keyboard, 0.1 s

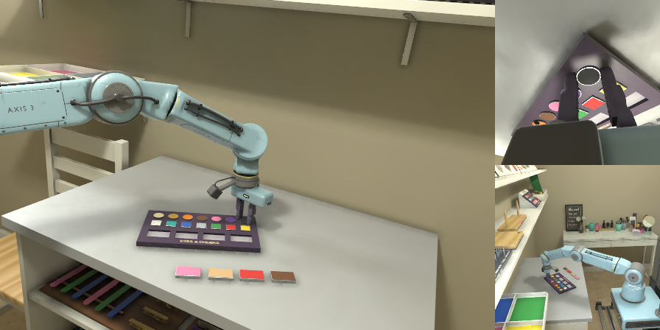R 31 452 878, 0 100 0, 78 0 -62, 24. Camera 478, 4 34 94, 99 -10 0

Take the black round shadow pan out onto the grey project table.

> r6 x24
